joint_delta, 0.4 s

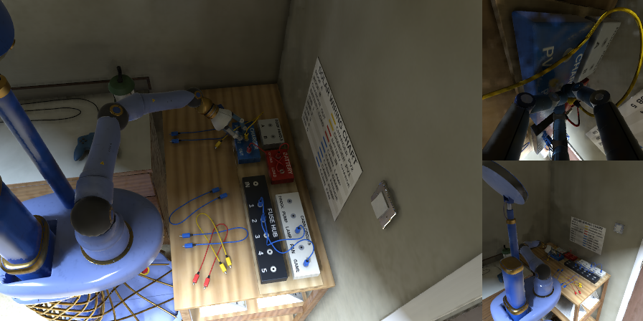R joints -87 84 -64 67 18 44 83, 556 415 847, 72 -30 -63, 55 -30 78, 0, tips 0 -1 140, 11 1 145, -11 0 145. Torso joints 530. Base. Camera 350 -536 2098, 12 55 -83, 99 -15 4

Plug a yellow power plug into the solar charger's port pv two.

R500499501501500500500507t500505497i476492484m524493484 B500500500
